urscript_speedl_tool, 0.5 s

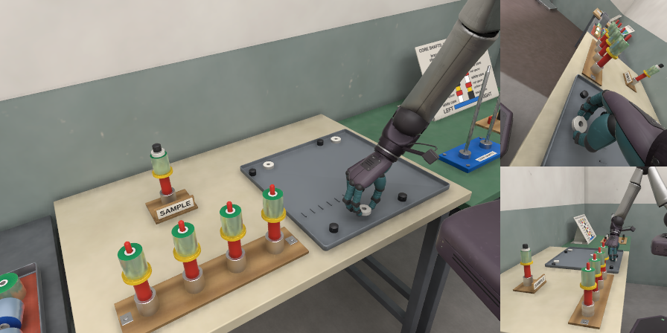R 240 592 715, -1 100 0, -93 -1 -36, 28, tips 15 23 124, 24 66 125, 6 66 125, -10 40 63, -21 39 56. Base. Camera 628, -4 53 84, 100 7 0

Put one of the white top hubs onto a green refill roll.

speedl(in_tool([0.020, 0.165, -0.157, 0.01, 0.00, 0.05]), a=5)
rq_move(221)
set_thumb([-0.001, 0.002, 0.000])
set_index([0.000, 0.000, 0.000])
set_middle([0.000, -0.002, 0.000])
set_ring([0.000, 0.002, -0.005])
set_little([-0.001, 0.003, -0.006])
set_base([0.000, 0.000, 0.000])
